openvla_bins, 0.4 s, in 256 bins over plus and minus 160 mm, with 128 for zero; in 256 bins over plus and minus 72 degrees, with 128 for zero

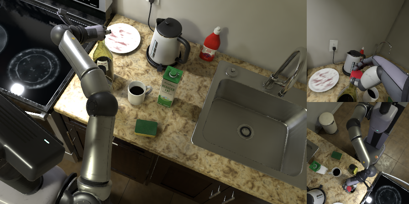R -210 -268 1098, -4 -14 99, 99 -16 2, 21, tips 10 24 103, 20 53 104, 6 63 106, -8 36 47. Camera 2091, 9 -47 -88

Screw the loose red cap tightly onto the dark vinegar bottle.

129 126 124 129 127 125 78 123 102 139 131 144 133 130 150 136 128 128 128
